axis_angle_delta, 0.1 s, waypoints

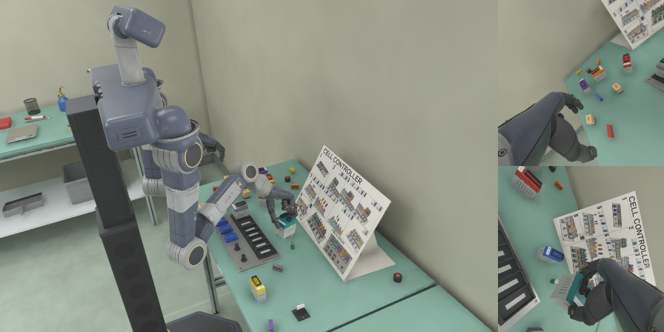R 401 -137 133, 4 -42 -91, 94 34 -11, 51, tips 15 14 124, 24 79 126, 6 79 125, -10 43 56, -22 41 51. L 308 382 151, 0 0 -100, -100 8 0, 74, tips 15 -2 124, 24 -91 125, 6 -91 125, -10 -40 66, -21 -40 59. Base. Camera -68 -1171 986, 29 82 -49, 92 -38 -9

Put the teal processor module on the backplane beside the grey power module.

right position: -0.7 3.0 0.0; rotation: -0.05 -0.11 -0.99 4.6; gripper: 3.5; thumb: 0.1 2.3 -0.4; index: -0.1 -1.2 -0.2; middle: 0.0 -1.3 -0.3; ring: 0.0 0.0 0.0; little: 0.0 0.0 0.0
left position: 0.0 0.0 0.0; gripper: 7.4; thumb: 0.0 0.1 0.0; index: 0.0 0.0 0.0; middle: 0.0 0.0 0.0; ring: 0.0 0.0 -0.1; little: 0.0 0.0 0.0
base: 0.1 0.0 0.0
